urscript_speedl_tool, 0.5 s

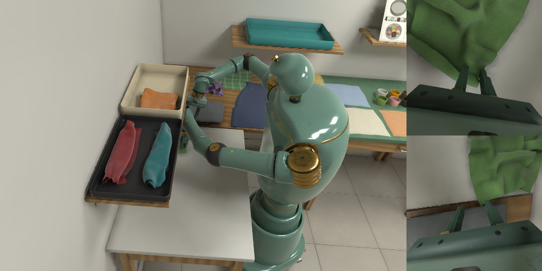R -20 960 1196, -25 95 -20, -96 -27 -9, 48. L -56 1009 1010, -8 99 12, 95 4 30, 26. Base. Camera 1028, 4 68 73, 100 -5 0

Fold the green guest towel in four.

speedl(in_tool([0.004, 0.047, 0.062, -0.02, -0.01, -0.16]), a=5) # right
rq_move(143) # right
speedl(in_tool([0.000, 0.000, 0.000, 0.00, 0.00, 0.00]), a=5) # left
rq_move(196) # left
set_base([0.000, 0.000, 0.000])
